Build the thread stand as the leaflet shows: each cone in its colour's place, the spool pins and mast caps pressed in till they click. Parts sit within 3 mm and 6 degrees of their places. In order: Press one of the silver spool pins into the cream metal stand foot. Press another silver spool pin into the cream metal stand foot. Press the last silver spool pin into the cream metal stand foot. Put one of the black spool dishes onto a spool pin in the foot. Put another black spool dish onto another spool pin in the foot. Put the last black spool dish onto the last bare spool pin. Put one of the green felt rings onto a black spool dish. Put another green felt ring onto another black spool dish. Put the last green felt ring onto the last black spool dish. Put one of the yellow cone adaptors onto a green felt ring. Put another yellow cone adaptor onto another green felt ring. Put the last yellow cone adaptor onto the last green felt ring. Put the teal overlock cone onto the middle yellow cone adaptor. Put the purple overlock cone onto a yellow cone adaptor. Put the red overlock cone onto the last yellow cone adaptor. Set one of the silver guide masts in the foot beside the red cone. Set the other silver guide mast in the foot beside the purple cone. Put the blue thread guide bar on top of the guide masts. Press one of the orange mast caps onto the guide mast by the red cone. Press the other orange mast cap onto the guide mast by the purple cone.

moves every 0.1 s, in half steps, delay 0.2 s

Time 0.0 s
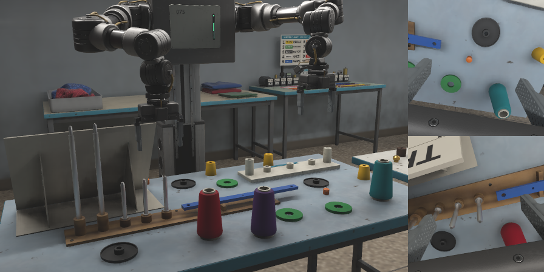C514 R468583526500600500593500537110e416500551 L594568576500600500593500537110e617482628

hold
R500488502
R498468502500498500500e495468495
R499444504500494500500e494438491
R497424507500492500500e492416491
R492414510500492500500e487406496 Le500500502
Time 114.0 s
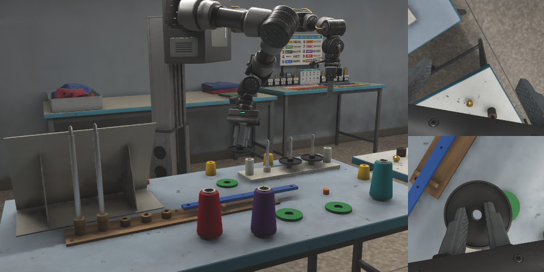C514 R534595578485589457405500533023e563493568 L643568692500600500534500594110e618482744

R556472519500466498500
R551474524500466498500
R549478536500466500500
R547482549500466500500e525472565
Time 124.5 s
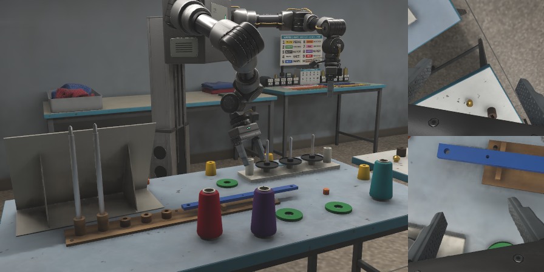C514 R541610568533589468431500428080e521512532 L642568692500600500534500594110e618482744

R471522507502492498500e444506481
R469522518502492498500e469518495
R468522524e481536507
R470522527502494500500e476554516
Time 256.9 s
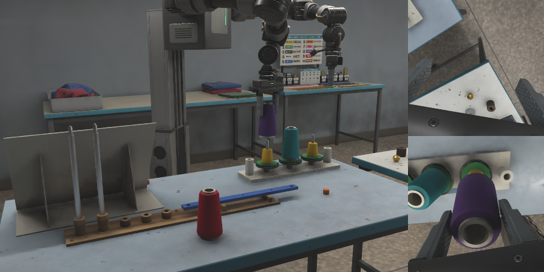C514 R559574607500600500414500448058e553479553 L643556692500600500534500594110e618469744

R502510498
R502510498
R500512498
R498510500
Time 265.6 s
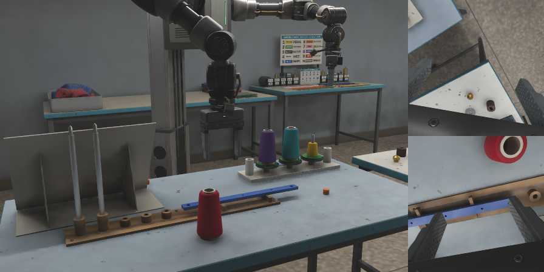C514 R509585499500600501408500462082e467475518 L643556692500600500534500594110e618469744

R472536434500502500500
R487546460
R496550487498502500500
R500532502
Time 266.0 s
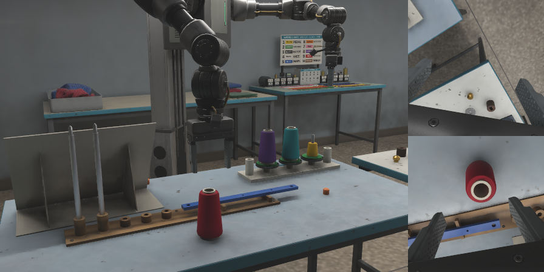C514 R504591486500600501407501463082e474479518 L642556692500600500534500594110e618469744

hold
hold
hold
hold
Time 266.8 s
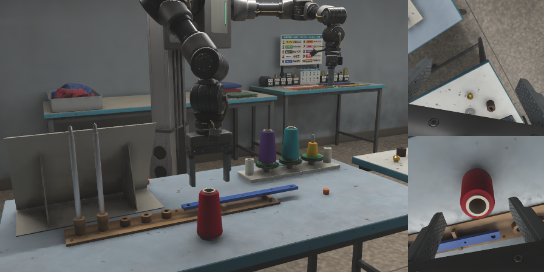C514 R504597485500600500407500464082e476481518 L643556692500600500534500594110e618469744

R499534504
R500536502
R500536502
R500534502
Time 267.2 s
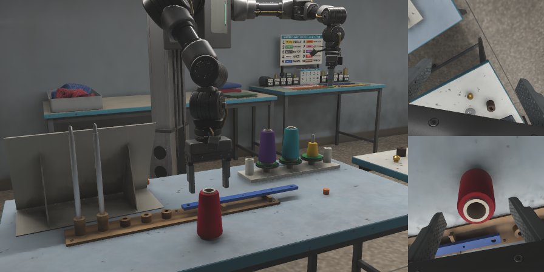C514 R503603486500600500407500464082e479486519 L643556692500600500534500594110e618469744

R500530502
R500524500
R500518500
hold
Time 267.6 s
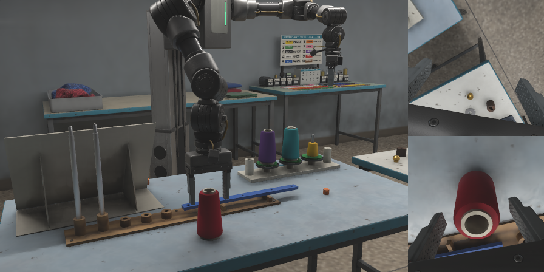C514 R503610486500600501407500464082e482491520 L643556692500600500534500594110e618469744

R500502500
hold
hold
R500500500500500500493
R500500500
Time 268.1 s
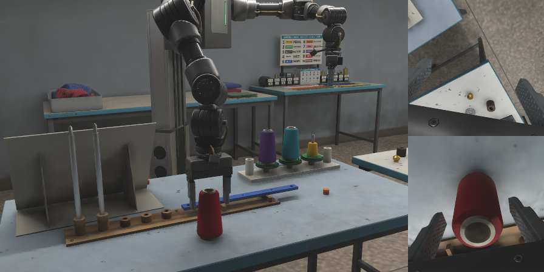C514 R503612486500600500407500464082e483493520 L643556692500600500534500594110e618469744

hold
R500498500500500500493
hold
R498500500500500500493
hold
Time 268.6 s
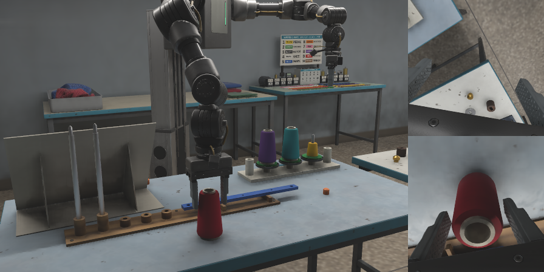C514 R503612486500600500407500464069e483492520 L643556692500600500534500594110e618469744

R500500500500500500493
hold
R502500502500500500493
hold
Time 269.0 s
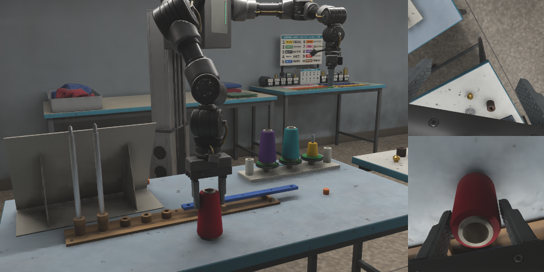C514 R503612486500600500407500464058e483493520 L643556692500600500534500594110e618469744

hold
R500488500
R498476498
R498468498
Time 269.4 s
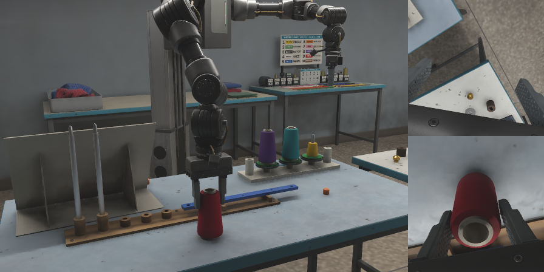C514 R503612486500600500407500464058e483492520 L643556692500600500534500594110e618469744

R498464502
R501458504
R505448507
R510428512
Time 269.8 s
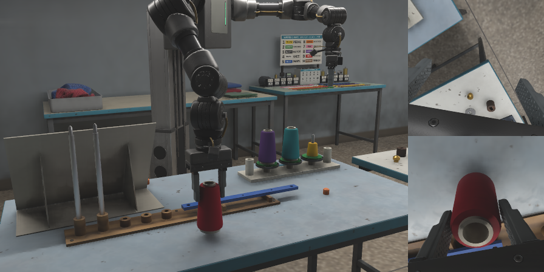C514 R503605486500600500407500464058e478486519 L643556692500600500534500594110e618469744

R513410518
R520404523
R527408528
R543420539500498500500
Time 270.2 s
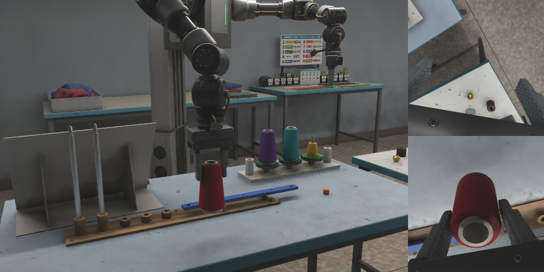C514 R505589489500600500407500464058e469476518 L643556692500600500534500594110e618469744

R558436551500496500500
R565460560500494500500
R570478563502492500500
R568492565502492500500
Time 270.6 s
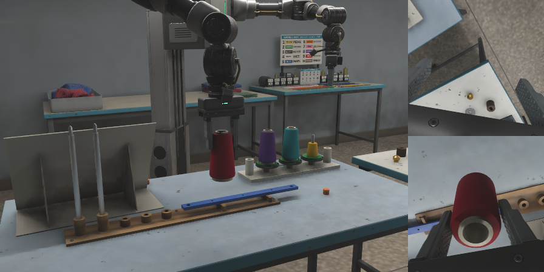C514 R517572500500600499408500461058e467472518 L642556692500600500534500594110e618469744

R567500568500494500500
R568504567500494500500
R576502564502492500500e575500499
R578498566502492500500
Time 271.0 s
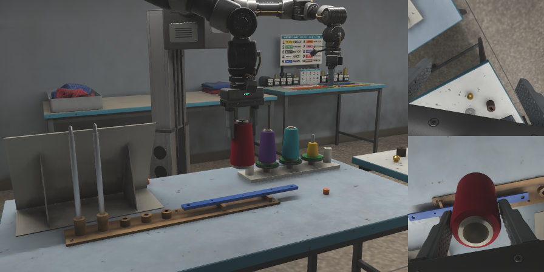C514 R530572512500600500410500457058e479473517 L643556692500600500534500594110e618469744

R577492568500494500500
R573494569500494500500
R573498569500492500500
R571496569500492500500
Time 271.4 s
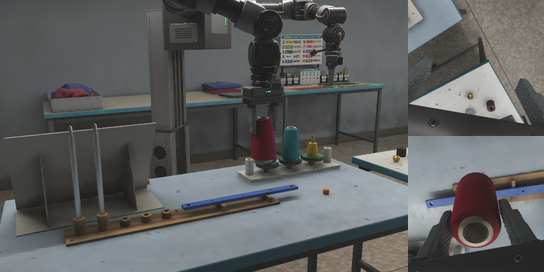C514 R548571528500600500412500452058e496473518 L643556692500600500534500594110e618469744

R569494569500494500500
R570494567500494500500e584498528
R574494566500494500500
R572496567500494500500
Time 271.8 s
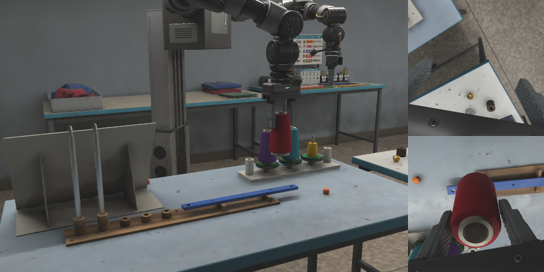C514 R562571541500600500414500448058e513474523 L643556692500600500534500594110e618469744

R569500569500492498500
R568498567500492498500
R570496565500494500500
R570498565500494500500
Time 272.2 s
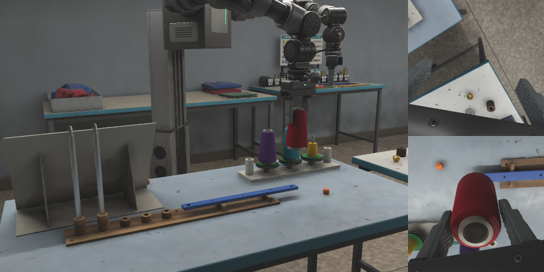C514 R577571556500600500417500444058e531476532 L643556692500600500534500594110e618469744

R570498567500492500500e573500558
R568496567500492500500e567496561
R568492567500494498500e564498564
R569492573500494498500e563498572
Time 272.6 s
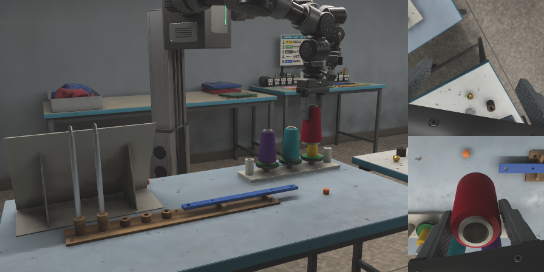C514 R593571570500600500420500439058e547476545 L643556692500600500534500594110e618469744

R567494580500494498500
R557494585500494500500
R542496590500494500500
R525496595e541488570
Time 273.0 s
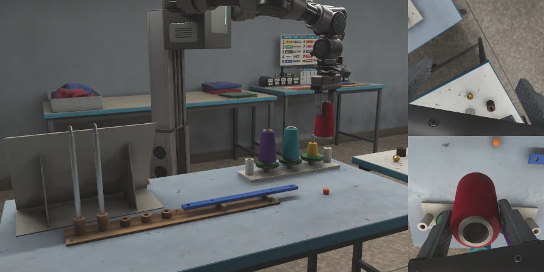C514 R607569587500600500423500436058e560476562 L643556692500600500534500594110e618469744

R507496596e533486561
R490494595e525496552
R482496594e518504546
R478496593e519492550
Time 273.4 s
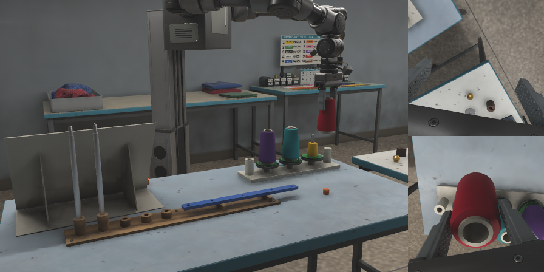C514 R612569607500600500425500434058e567475575 L643556692500600500534500594110e618469744

R475500588e519488552
R484514560
R489532530
R498522511
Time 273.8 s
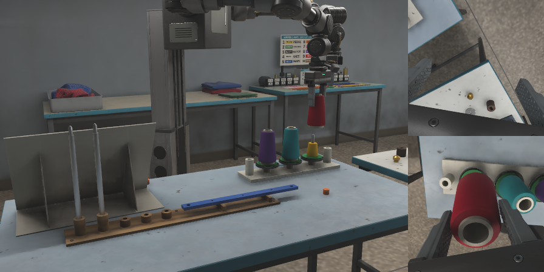C514 R607569626500600500425500434058e571475586 L643556692500600500534500594110e618469744

R500508500
R500500498
hold
hold
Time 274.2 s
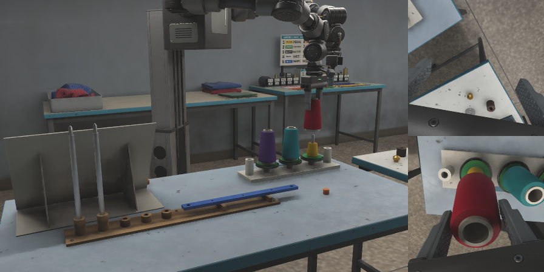C514 R606573628500600500425500434058e571477587 L643556692500600500534500594110e618469744

hold
hold
hold
R500502498
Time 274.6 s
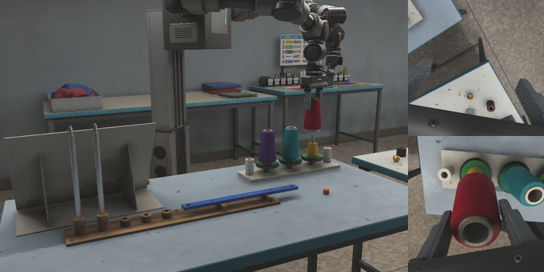C514 R606573629500600500425500434058e571477587 L643556692500600500534500594110e618469744

R500506498
R502508500
R502510500
R502510498
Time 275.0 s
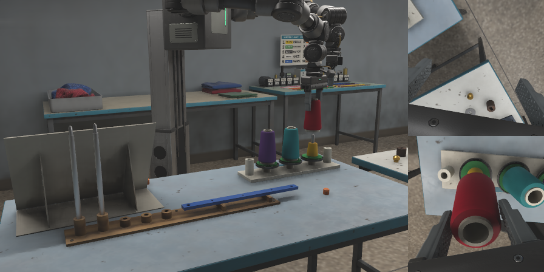C514 R607574628500600500425500434058e571478587 L643556692500600500534500594110e618469744

R502510498
R500510498
R498510498
R500510500
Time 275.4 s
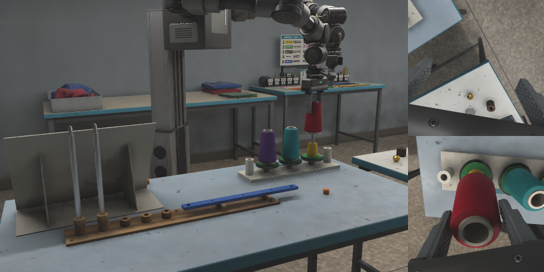C514 R607576628500600500425500434058e571480588 L643556692500600500534500594110e618469744

R500510500
R500510500
R500510500
R498510500
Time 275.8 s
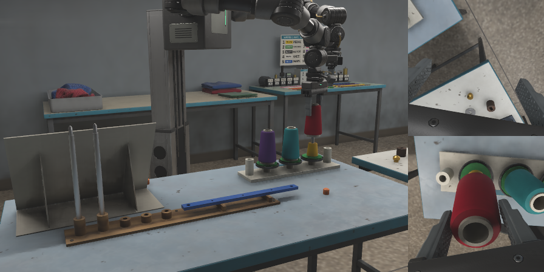C514 R607579628500600500425500434058e571481588 L643556692500600500534500594110e618469744

R498510500
R500510500
R500510500
R500510500
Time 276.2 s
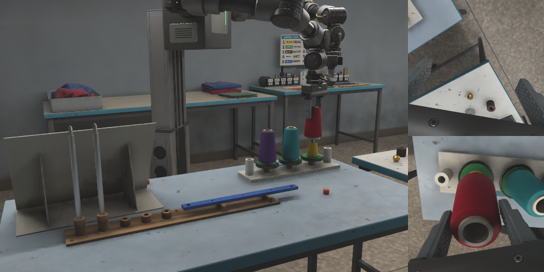C514 R607581628500600500425500434058e571483589 L643556692500600500534500594110e618469744

R500510500
R500508500
R498508500
R498510500
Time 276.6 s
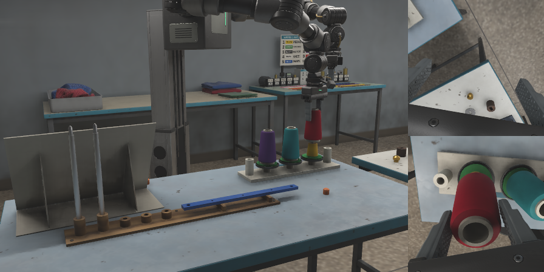C514 R607584628500600500425500434058e571485589 L643556692500600500534500594110e618469744

R500512500
R500510500
R498508500
R500510500
